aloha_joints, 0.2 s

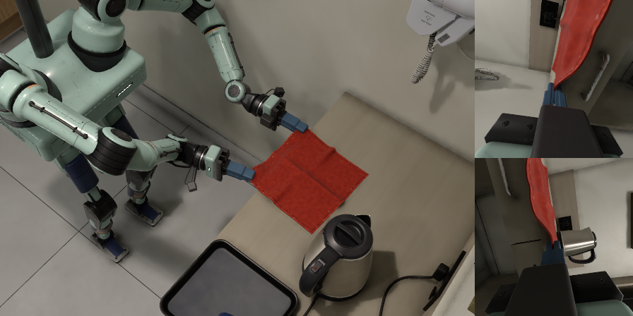R joints -3 98 21 88 -14 -88 -132, 488 135 746, 96 27 -2, 2 1 100, 2. L joints 81 98 60 97 -65 -39 -142, 512 348 749, 100 5 -2, -2 0 -100, 2. Torso joints 338. Camera 932 -487 2010, -33 43 -84, 78 62 0
[1.419, 1.705, 1.044, 1.687, -1.140, -0.680, -2.479, 0.02, -0.050, 1.706, 0.368, 1.539, -0.237, -1.544, -2.311, 0.02, 0.338]

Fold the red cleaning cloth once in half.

[1.366, 1.513, 1.025, 1.865, -0.659, -0.729, -2.741, 0.00, -0.011, 1.514, 0.395, 1.702, -0.135, -1.373, -2.358, 0.00, 0.338]
